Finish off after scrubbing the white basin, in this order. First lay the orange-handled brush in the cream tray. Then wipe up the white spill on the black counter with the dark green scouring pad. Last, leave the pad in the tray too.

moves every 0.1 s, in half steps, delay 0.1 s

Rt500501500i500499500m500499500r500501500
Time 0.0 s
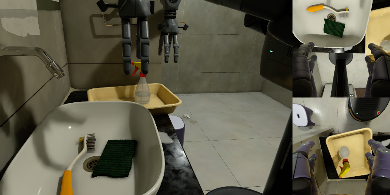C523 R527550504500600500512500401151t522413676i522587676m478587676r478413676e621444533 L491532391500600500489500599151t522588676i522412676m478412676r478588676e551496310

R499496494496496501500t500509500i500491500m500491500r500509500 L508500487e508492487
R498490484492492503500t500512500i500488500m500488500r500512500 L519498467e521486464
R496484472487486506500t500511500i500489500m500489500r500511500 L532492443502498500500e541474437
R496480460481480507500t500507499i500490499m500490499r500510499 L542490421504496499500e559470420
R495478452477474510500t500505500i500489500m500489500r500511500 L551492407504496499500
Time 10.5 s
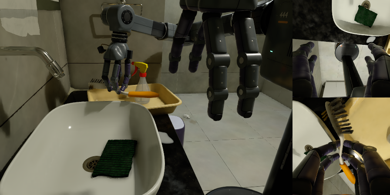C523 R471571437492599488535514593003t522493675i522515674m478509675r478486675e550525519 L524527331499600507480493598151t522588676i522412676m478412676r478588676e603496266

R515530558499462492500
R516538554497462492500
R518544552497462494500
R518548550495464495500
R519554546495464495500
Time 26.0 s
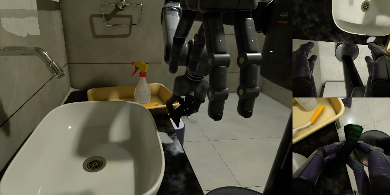C523 R536590421496582557598514488000t522508671i522527673m478496672r478478674e530494483 L523527331499600507480493598151t522588676i522412676m478412676r478588676e603496266

R495542470534504509500e487510375
R491532457529504508500e497508375
R489530455525504506500e506510382
R490536471517502505500
R495546493507500503500
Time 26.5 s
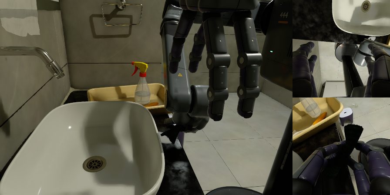C523 R534598412494566575597522489000t522508671i522527673m478496672r478478674e529497452 L524527331499600507480493598151t522588676i522412676m478412676r478588676e603496266

R494534525
R490514552
R487504571
R488500579
R487500575
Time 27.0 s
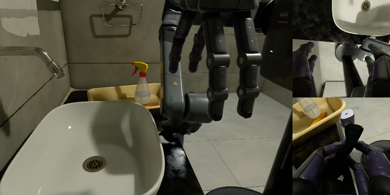C523 R531603426493566575597523489000t522508671i522527673m478496672r478478674e528497462 L524527331499600507480493598151t522588676i522412676m478412676r478588676e603496266

R486500567
R479500536
R478500499
R490500461
R506502434
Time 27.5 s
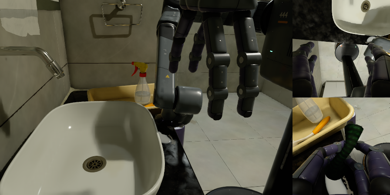C523 R527603432493566575597522489000t522508671i522527673m478496672r478478674e528495467 L523527331499600507480493598151t522588676i522412676m478412676r478588676e603496266

R514500421
R514498419
R506500432
R495500452
R484498490
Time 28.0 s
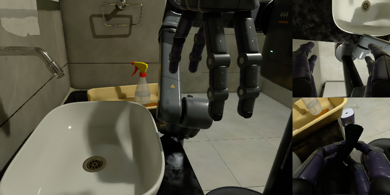C523 R528603413493566575597522489000t522508671i522527673m478496672r478478674e529500451 L524527331499600507480493598151t522588676i522412676m478412676r478588676e603496266

R480500527
R480502558
R483502575
R486500579
R489498573
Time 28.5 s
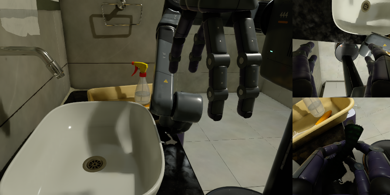C523 R523603428493566575597522489000t522508671i522527673m478496672r478478674e528497464 L524527331499600507480493598151t522588676i522412676m478412676r478588676e603496266

R492482554
R497462531500500500500
R495442523496502501500
R491428524492504501500e514442550
R489436522490504502500e516448552
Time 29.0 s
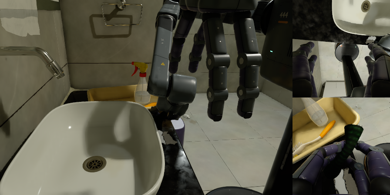C523 R521591438493569572597523487000t522508671i522527673m478496672r478478674e530486477 L523527331499600507480493598151t522588676i522412676m478412676r478588676e603496266

R489454520492502503500
R492476513496502501500
hold
hold
hold
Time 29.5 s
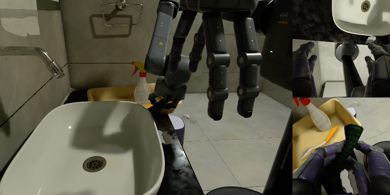C523 R520585440494572569596523485000t522508671i522527673m478496672r478478674e532481484 L523527331499600507480493598151t522588676i522412676m478412676r478588676e603496266

R510514497505504507500
R521530495508508513500
R529544493513510518500
R533550491515512522500
R531550491513510520500
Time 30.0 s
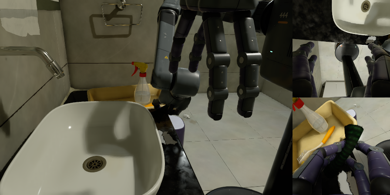C523 R525594439490564576591537481000t522508671i522527673m478496672r478478674e529488473 L524527331499600507480493598151t522588676i522412676m478412676r478588676e603496266

R525544492511508517500
R518536487506506511500
R511526478
R508514458500500502500
R509504438
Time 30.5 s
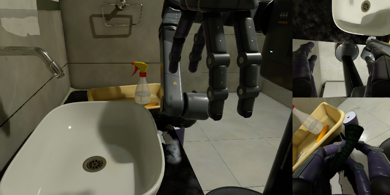C523 R530602433488558580586546479000t522508671i522527673m478496672r478478674e528496462 L524527331499600507480493598151t522588676i522412676m478412676r478588676e603496266

R509500428
R509498428
R507500430
R504502437
R491502467
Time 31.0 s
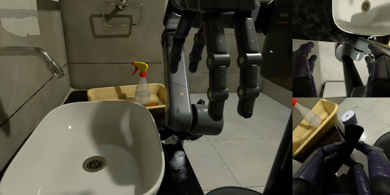C523 R532602414489558581586546479000t522508671i522527673m478496672r478478674e530502446 L524527331499600507480493598151t522588676i522412676m478412676r478588676e603496266

R476500500
R473498536
R483496561
R491498574
R493498576
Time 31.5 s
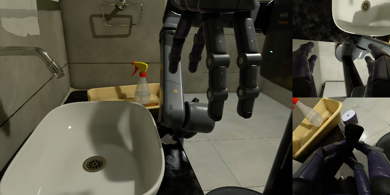C523 R527602424488559580586546479000t522508671i522527673m478496672r478478674e529498455 L523527331499600507480493598151t522588676i522412676m478412676r478588676e603496266

R493500570
R493502558
R487502522
R483502484
R492502451
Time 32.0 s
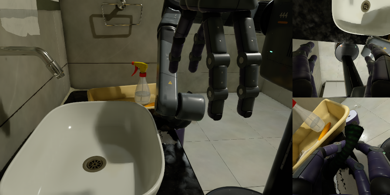C523 R524602434488559580586546479000t522508671i522527673m478496672r478478674e528496462 L524527331499600507480493598151t522588676i522412676m478412676r478588676e603496266

R504502431
R509496426
R512494435
R506496461
R498500490
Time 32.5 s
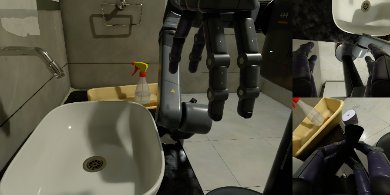C523 R525602417488558580586546479000t522508671i522527673m478496672r478477674e529500450 L524527331499600507480493598151t522588676i522412676m478412676r478588676e603496266

R490502526
R484500553
R484500569
R493498572
R501494561
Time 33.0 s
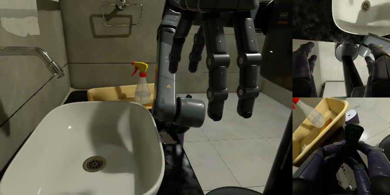C523 R522602431488559580586546479000t522508671i522527673m478496672r478477674e528497460 L523527331499600507480493598151t522588676i522412676m478412676r478588676e603496266

R503484546e500474538
R500458528496504503500e503458536
R496432517490506503500
R490422516483510507500
R485426521479512509500
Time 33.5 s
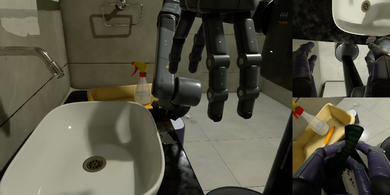C523 R522589438489564576584547472000t522508671i522527673m478496672r478478674e530485475 L523527331499600507480493598151t522588676i522412676m478412676r478588676e603496266

R485448522481512509500
R486470516487508506500
R491488507494504503500
R496496501500502500500
hold
